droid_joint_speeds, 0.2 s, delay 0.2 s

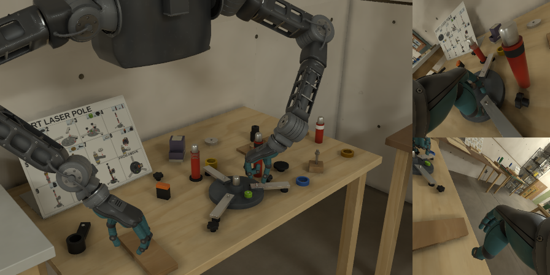R joints -20 82 -35 121 30 -14 22, 299 -308 122, 0 0 -100, 75 67 0, 48, tips 15 15 124, 21 78 126, 4 78 125, -12 79 121. L joints 44 60 -101 107 92 -52 -104, 205 222 58, 0 0 -100, 77 64 0, 17, tips 5 -25 125, 26 -69 125, 7 -45 69, -10 -43 61. Torso joints 449. Base. Camera 1099 -698 805, -71 56 -42, 63 78 -2

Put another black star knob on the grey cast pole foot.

[0.00, 0.00, 0.00, 0.00, 0.00, 0.00, 0.00, 0.50, 0.000, 0.000, 0.000, 0.000, 0.000, 0.000, 0.000, 0.000, 0.000, 0.000, 0.000, 0.000, 0.00, 0.00, 0.00, 0.00, 0.00, 0.00, 0.00, 0.92, -0.001, -0.049, -0.010, 0.008, 0.054, -0.010, 0.000, 0.000, 0.000, 0.000, 0.000, 0.000, 0.000, 0.000, 0.000, 0.00]
